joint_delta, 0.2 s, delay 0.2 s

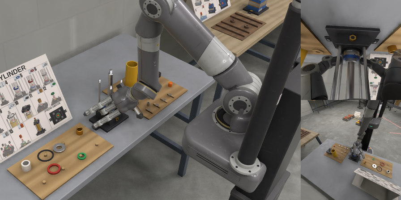R joints -22 45 -17 136 9 -47 -60, 587 31 65, 67 0 -74, 0 100 0, 47, tips 0 -36 158, 30 122 159, 0 35 161, -30 125 157. Torso joints 829. Base. Camera -253 967 1101, 44 -65 -62, -78 -62 10

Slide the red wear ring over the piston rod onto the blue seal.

R500495499502496504500499t500500500i500502498m500500500r500500500
